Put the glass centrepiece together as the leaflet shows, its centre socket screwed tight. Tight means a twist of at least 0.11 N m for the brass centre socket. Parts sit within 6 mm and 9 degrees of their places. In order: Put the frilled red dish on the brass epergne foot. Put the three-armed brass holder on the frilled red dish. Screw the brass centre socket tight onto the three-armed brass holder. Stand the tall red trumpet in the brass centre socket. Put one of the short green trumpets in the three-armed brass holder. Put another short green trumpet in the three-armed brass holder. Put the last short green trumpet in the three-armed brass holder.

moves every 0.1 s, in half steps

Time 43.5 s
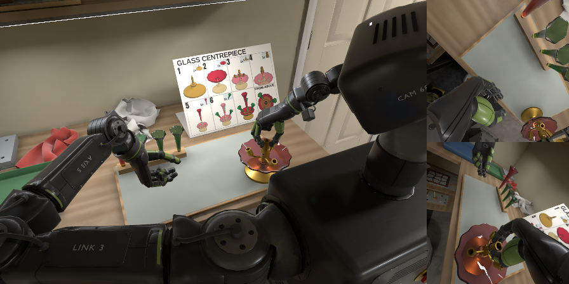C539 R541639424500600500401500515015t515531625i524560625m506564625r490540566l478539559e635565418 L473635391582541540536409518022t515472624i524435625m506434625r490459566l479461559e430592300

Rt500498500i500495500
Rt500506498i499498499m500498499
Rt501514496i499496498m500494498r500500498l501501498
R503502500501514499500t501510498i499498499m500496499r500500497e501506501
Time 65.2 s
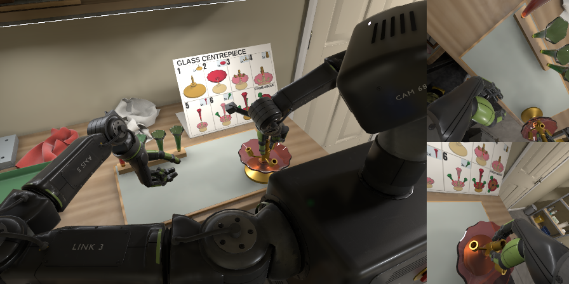C539 R540645424500600500556500583019t516529624i524562626m506563625r490542556l478541551e594571423 L473635391582541540536409518022t515472624i524435625m506434625r490459566l479461559e430592300

R503500494500608500500r500502499l500501499
R503500494499608501500
R503500494497608500500
R503500494497608500500
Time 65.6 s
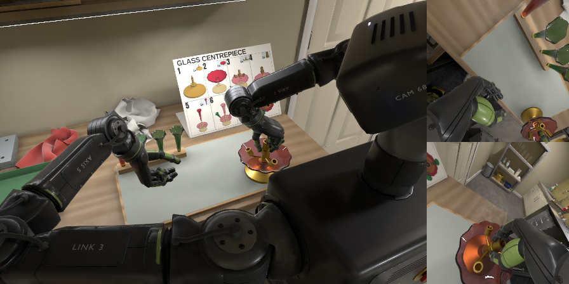C539 R540645424501600501599499516019t517528624i524563626m506563625r490543556l478542550e585574421 L473635391582541540536409518022t515472624i524435625m506434625r490459566l479461559e430592300

R503500494499608501500
R503500494500608503500e514516508
R503500494499606501500t499520494
R501502496497608503500
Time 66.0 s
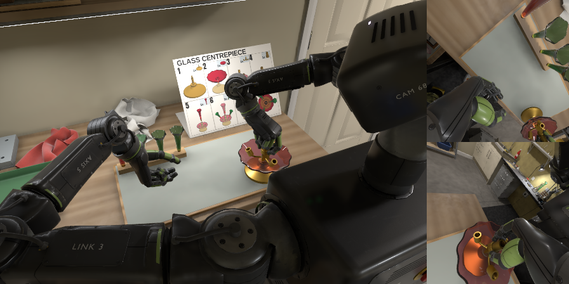C539 R541645424501600501580499440019t517528624i524562625m506562625r490543556l478542550e587578423 L473635391582541540536409518022t515472624i524435625m506434625r490459566l479461559e430592300

R501502496499610504500
R500500497500610503500
R500500497499590501500e561496508
R500500497497546503500t500519494i499493497m500491496
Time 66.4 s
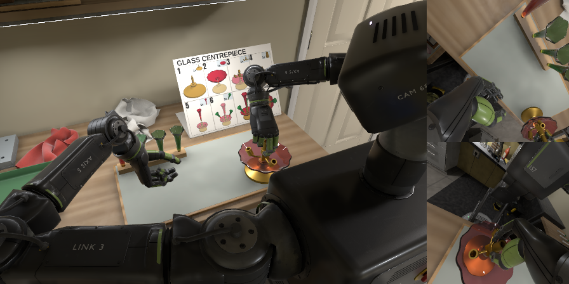C539 R541645424501600500517500401019t514527624i523561625m506562625r490543556l478542550e600580426 L473635391582541540537409518022t515472624i524435625m506434625r490459566l479461559e430592300

Rt501516495i499495498m500492497
R499500499500502503500t502518495i499494498m500491497
Rt503521494i499493498m500490496
Rt503522493m500489495
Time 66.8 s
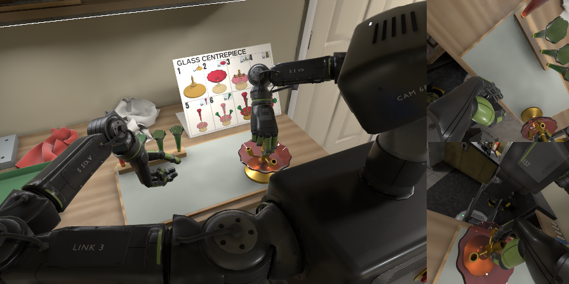C539 R541645424500600500511500401019t514527624i524561625m507563626r490543556l478542550e602580426 L473635391582541540536409518022t515472624i524435625m506434625r490459566l479461559e430592300

Rt503521493i498492497
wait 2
R500500497501538501500
R499502499501576501500
R500502500500590503500
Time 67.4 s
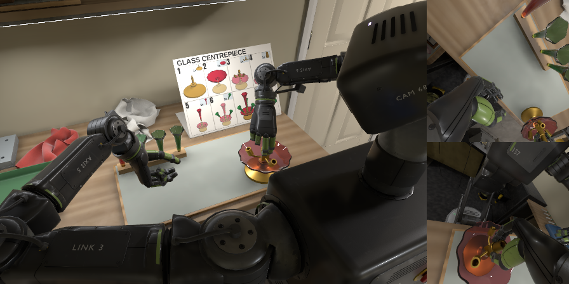C539 R541645424500600500484500401019t514527624i524561625m507563625r490543556l478542550e609579426 L473635391582541540536409518022t515472624i524435625m506434625r490459566l479461559e430592300

R500500500499584501500t503519495i499494498m499490496
R500500500499552501500t505521494i499493498m498488495
R499502499500518500500t507521494
Rt509521494
